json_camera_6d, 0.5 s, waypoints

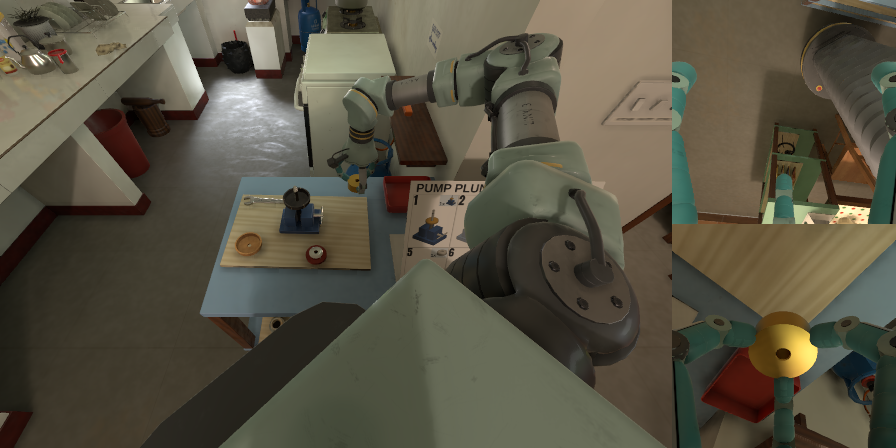R 61 -121 761, 0 61 79, -15 -79 60, 47, tips 0 -33 137, 27 15 137, -27 15 136. L -435 87 230, 0 61 80, 75 -53 40, 142, tips 0 82 147, 71 -41 147, -71 -41 147. Base. Head -41 53. Camera 665, 0 -60 -80
{"right": {"position": [0.061, -0.121, 0.761], "rotation": [-0.988, 0.118, -0.096, -0.152, -0.786, 0.599], "gripper": 0.047, "thumb": [0.000, -0.033, 0.137], "index": [0.027, 0.015, 0.137], "middle": [-0.027, 0.015, 0.136]}, "left": {"position": [-0.435, 0.087, 0.230], "rotation": [-0.661, -0.597, 0.454, 0.750, -0.526, 0.401], "gripper": 0.142, "thumb": [0.000, 0.082, 0.147], "index": [0.071, -0.041, 0.147], "middle": [-0.071, -0.041, 0.147]}, "base": [0.000, 0.000, 0.000], "head": [-0.720, 0.918]}

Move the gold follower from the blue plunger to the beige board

{"right": {"position": [0.060, -0.062, 0.838], "rotation": [-0.988, 0.119, -0.096, -0.152, -0.789, 0.596], "gripper": 0.032, "thumb": [0.000, -0.025, 0.134], "index": [0.017, 0.009, 0.133], "middle": [-0.018, 0.009, 0.132]}, "left": {"position": [-0.435, 0.087, 0.230], "rotation": [-0.661, -0.596, 0.455, 0.750, -0.527, 0.400], "gripper": 0.142, "thumb": [0.000, 0.082, 0.147], "index": [0.071, -0.041, 0.147], "middle": [-0.071, -0.041, 0.147]}, "base": [0.000, 0.000, 0.000], "head": [-0.720, 0.918]}
